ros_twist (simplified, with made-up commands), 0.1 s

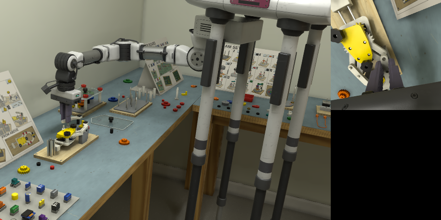R 554 453 94, 0 0 -100, 100 10 0, 12. Base. Camera -516 1405 661, 51 -79 -34, -82 -57 9

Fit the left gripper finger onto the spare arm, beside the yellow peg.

twist: {linear: {x: -0.009, y: -0.007, z: -0.013}, angular: {x: 0.00, y: 0.01, z: 0.10}}
gripper: {position: 0.000}
cmd_vel: {linear: {x: 0.000, y: 0.000}, angular: {z: 0.00}}
